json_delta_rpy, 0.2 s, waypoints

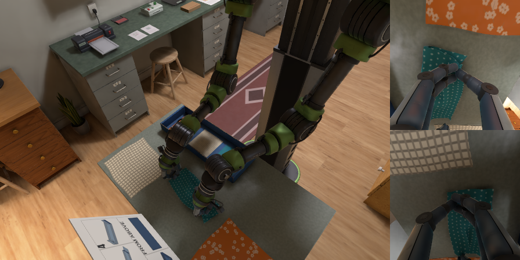R 627 -120 46, 5 -1 -100, -99 9 -5, 0, tips 0 -4 146, 12 2 147, -12 3 146. L 640 87 45, 5 0 -100, 100 -1 5, 0, tips 0 9 145, 12 -3 146, -12 -2 146. Base. Camera 866 350 950, -41 -49 -77, -71 70 -7

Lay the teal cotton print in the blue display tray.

{"right": {"position": {"x": -2.8, "y": -0.6, "z": 17.4}, "rotation": {"roll": -0.5, "pitch": -3.8, "yaw": 0.0}, "thumb": {"thumb_x": 0.0, "thumb_y": -1.0, "thumb_z": 0.0}, "index": {"index_x": 0.0, "index_y": 2.0, "index_z": 0.0}, "middle": {"middle_x": 0.0, "middle_y": 1.0, "middle_z": 1.0}}, "left": {"position": {"x": -9.3, "y": -0.1, "z": 17.1}, "rotation": {"roll": 0.0, "pitch": -3.7, "yaw": 0.0}, "thumb": {"thumb_x": 0.0, "thumb_y": -7.9, "thumb_z": -3.2}, "index": {"index_x": 0.0, "index_y": 5.1, "index_z": -2.6}, "middle": {"middle_x": 0.0, "middle_y": 6.0, "middle_z": -2.8}}, "base": {"forward": 0.1, "left": 0.0, "turn_left": 0.0}}
